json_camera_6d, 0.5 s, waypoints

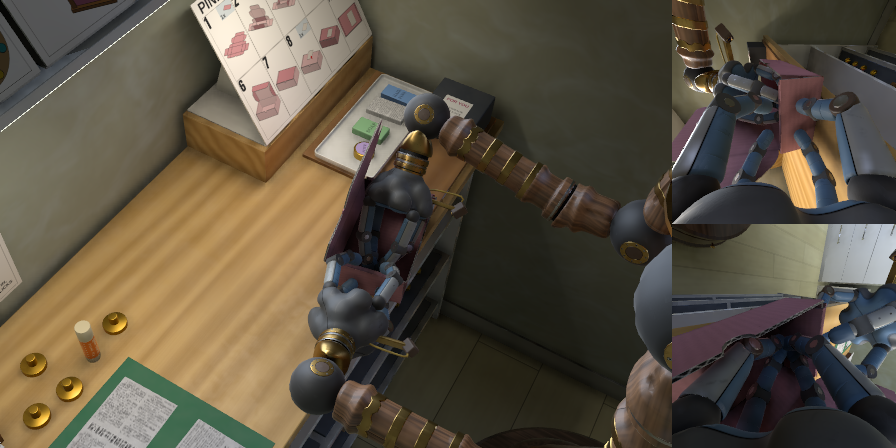R 73 76 1443, -31 94 10, -83 -22 -51, 2, tips 0 -10 180, 7 0 177, 2 12 181, -7 3 180. L 55 95 1385, 29 -50 82, 58 77 26, 54, tips 0 37 179, 36 0 178, 0 -37 179, -36 0 178. Base. Camera 1983, 4 -64 -77
{"right": {"position": [0.073, 0.076, 1.443], "rotation": [0.457, 0.244, -0.855, -0.833, -0.219, -0.508], "gripper": 0.002, "thumb": [0.000, -0.010, 0.180], "index": [0.007, 0.000, 0.177], "middle": [0.002, 0.012, 0.181], "ring": [-0.007, 0.003, 0.180]}, "left": {"position": [0.055, 0.095, 1.385], "rotation": [0.762, -0.400, -0.510, 0.580, 0.771, 0.262], "gripper": 0.054, "thumb": [0.000, 0.037, 0.179], "index": [0.036, 0.000, 0.178], "middle": [0.000, -0.037, 0.179], "ring": [-0.036, 0.000, 0.178]}, "base": [0.000, 0.000, 0.000]}

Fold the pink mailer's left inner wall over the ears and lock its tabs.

{"right": {"position": [0.071, 0.085, 1.438], "rotation": [0.462, 0.240, -0.854, -0.832, -0.217, -0.511], "gripper": 0.000, "thumb": [0.000, 0.016, 0.163], "index": [-0.023, 0.000, 0.155], "middle": [0.000, -0.027, 0.153], "ring": [0.028, 0.000, 0.151]}, "left": {"position": [0.057, 0.091, 1.389], "rotation": [0.760, -0.397, -0.514, 0.581, 0.769, 0.265], "gripper": 0.054, "thumb": [0.000, 0.036, 0.180], "index": [0.037, 0.000, 0.178], "middle": [0.000, -0.037, 0.179], "ring": [-0.038, -0.001, 0.180]}, "base": [0.000, 0.000, 0.001]}
